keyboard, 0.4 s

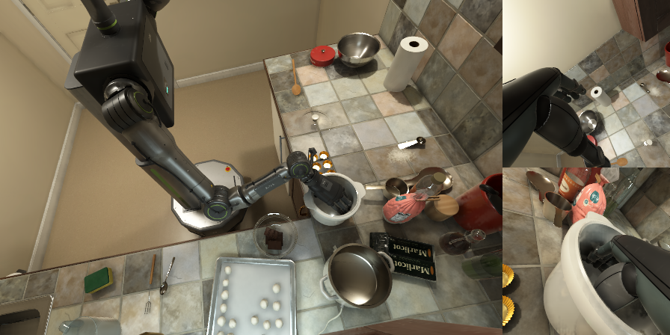R 196 938 367, 10 99 -4, 87 -11 -49, 102, tips 12 1 150, 25 121 149, 4 122 150, -14 126 144, -32 121 123. L 154 189 836, 0 100 0, -99 0 -16, 114, tips 18 13 147, 25 -124 148, 5 -124 149, -15 -125 145, -33 -123 122. Camera 992, -11 86 49, 99 13 0

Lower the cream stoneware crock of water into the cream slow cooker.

R> r15 s1 z12 thumb 1 -1 0 index 0 2 -1 middle 0 1 -1 little -1 0 -1
